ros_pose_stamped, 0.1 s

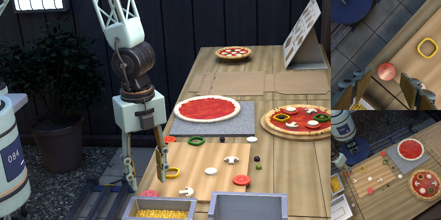R 625 -151 80, 0 0 -100, 82 57 0, 70. Camera 973 -1309 780, -22 90 -39, 98 20 -8
pose: {position: {x: 0.6245, y: -0.1508, z: 0.0802}, orientation: {x: 0.462, y: 0.887, z: 0.002, w: 0.001}}
gripper: {position: 0.0700}

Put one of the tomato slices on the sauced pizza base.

pose: {position: {x: 0.6245, y: -0.1508, z: 0.0762}, orientation: {x: 0.461, y: 0.887, z: 0.002, w: 0.001}}
